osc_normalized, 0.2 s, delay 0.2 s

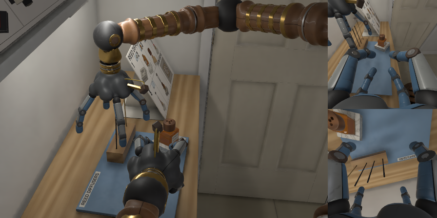R 710 -199 159, 0 0 -100, 77 64 0, 193, tips 0 -106 179, 107 0 179, 0 107 179, -107 0 179. L 503 -59 186, 21 -89 -41, -62 -44 65, 60, tips 0 40 179, 40 0 179, 0 -40 179, -40 0 179. Camera 269 619 787, 27 -80 -53, -94 -33 2

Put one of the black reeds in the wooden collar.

[-0.005, 0.005, 0.014, 0.000, 0.002, 0.050, -0.66, 0.000, 0.017, 0.000, -0.049, 0.000, 0.001, 0.000, -0.049, 0.001, 0.049, 0.000, 0.001, 0.000, 0.000, 0.000, 0.000, 0.000, 0.000, 0.38, 0.000, 0.000, 0.000, 0.000, 0.000, 0.000, 0.000, 0.000, 0.000, 0.000, 0.000, 0.000]
